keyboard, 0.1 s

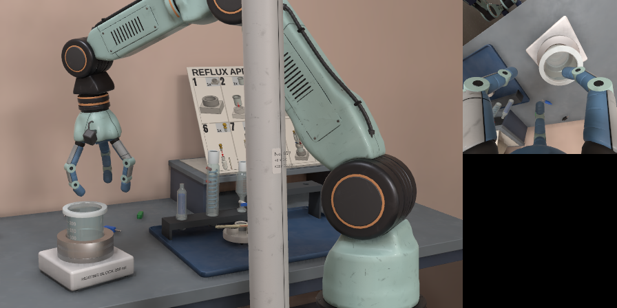R -242 339 1260, 10 99 4, -89 7 45, 82, tips 0 -49 147, 42 24 147, -42 25 147. Base. Camera 1403, 1 21 98, 100 -3 0

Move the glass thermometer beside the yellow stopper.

> d12 w5 q2 l2 x16 thumb 0 2 0 index -2 -1 0 middle 2 -1 0
